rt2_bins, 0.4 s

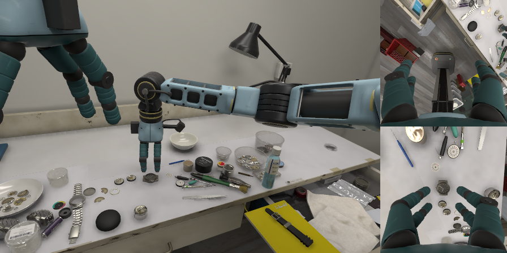R 576 -356 69, 0 0 -100, -46 89 0, 48, tips 19 -32 131, 19 32 131, -19 32 131, -19 -32 131. L 475 -5 347, 0 0 -100, 0 -100 0, 112, tips 19 66 131, 19 -66 131, -19 -66 131, -19 66 131. Camera 293 120 451, 30 -85 -43, -93 -37 7

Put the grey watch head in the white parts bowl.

0 129 128 121 128 128 128 146 128 128 128 128 128 128 128 128 128 128 128 128 128 128 128 128 128 128 0 128 128 128 128 128 128 128 128 128 128 128 128
